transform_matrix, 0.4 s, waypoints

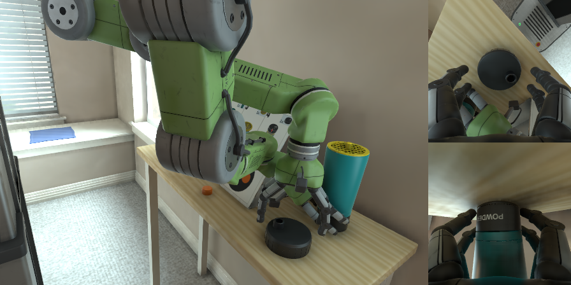R 551 -147 29, 61 -50 -61, 64 77 0, 75, tips 18 -48 147, 18 42 147, -18 42 147, -18 -44 147. L 397 -140 66, 0 0 -100, -63 78 0, 109, tips 18 62 147, 18 -63 146, -18 -62 146, -18 62 147. Base. Camera -41 -446 420, 55 76 -35, 82 -57 5
right matrix: -0.471 0.638 0.609 0.551 0.394 0.770 -0.502 -0.147 -0.789 0.004 -0.614 0.029; gripper: 0.075; thumb: 0.018 -0.048 0.147; index: 0.018 0.042 0.147; middle: -0.018 0.042 0.147; ring: -0.018 -0.044 0.147
left matrix: -0.779 -0.627 -0.002 0.397 -0.627 0.779 0.002 -0.140 0.001 0.002 -1.000 0.066; gripper: 0.109; thumb: 0.018 0.062 0.147; index: 0.018 -0.063 0.146; middle: -0.018 -0.062 0.146; ring: -0.018 0.062 0.147
base: 0.000 0.000 0.000

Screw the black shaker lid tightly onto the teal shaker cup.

right matrix: -0.471 0.638 0.609 0.551 0.394 0.770 -0.502 -0.147 -0.789 0.003 -0.614 0.029; gripper: 0.072; thumb: 0.018 -0.049 0.147; index: 0.018 0.039 0.147; middle: -0.018 0.039 0.147; ring: -0.018 -0.039 0.147
left matrix: -0.779 -0.627 0.003 0.398 -0.627 0.779 -0.005 -0.141 0.001 -0.005 -1.000 0.030; thumb: 0.018 0.062 0.146; index: 0.018 -0.062 0.147; middle: -0.018 -0.063 0.146; ring: -0.018 0.063 0.146
